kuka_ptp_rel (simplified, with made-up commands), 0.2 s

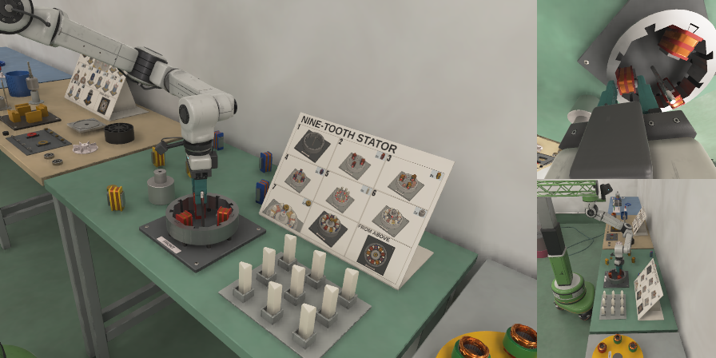R joints 5 64 95 93 -63 -87 -68, 564 -384 78, 0 0 -100, -55 -84 0, 38. Torso joints 566. Base. Camera -59 -1098 616, 70 55 -46, 64 -77 5

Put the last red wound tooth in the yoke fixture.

PTP_REL {A1 0.02, A2 0.04, A3 -0.06, A4 0.13, A5 -0.03, A6 -0.10, A7 -0.11}
GRIP(38.6)
